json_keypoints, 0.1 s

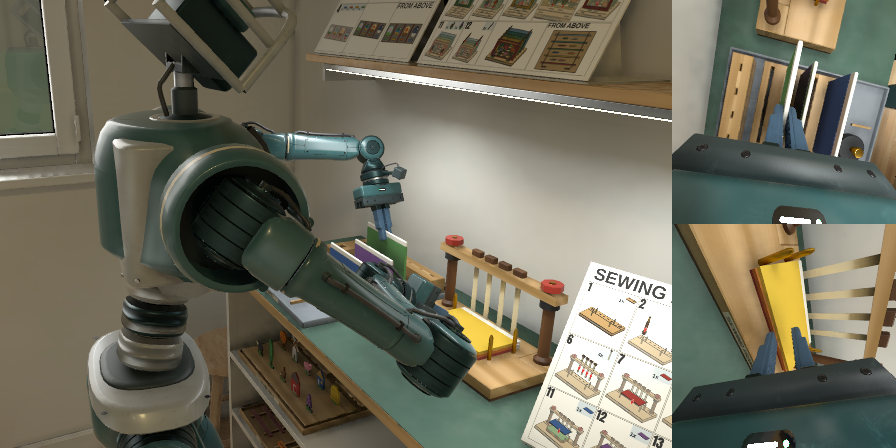R 505 -4 66, 83 7 -56, 56 6 83, 22. L 541 331 139, 4 -42 -91, -100 -9 0, 5. Base. Camera -128 -950 615, 37 88 -30, 92 -38 2
{"right": {"points": [405.7, -12.4, 133.1, 493.1, -5.4, 48.6, 516.4, -2.8, 83.4]}, "left": {"points": [536.3, 381.0, 248.0, 528.6, 329.6, 139.1, 553.7, 331.8, 139.2]}, "base": [0.0, 0.0, 0.000]}

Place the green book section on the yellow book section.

{"right": {"points": [398.1, -14.3, 134.4, 490.1, -3.6, 55.3, 511.3, -1.0, 91.4]}, "left": {"points": [536.3, 381.0, 262.0, 531.1, 329.8, 153.1, 551.2, 331.6, 153.2]}, "base": [0.0, 0.1, 0.000]}
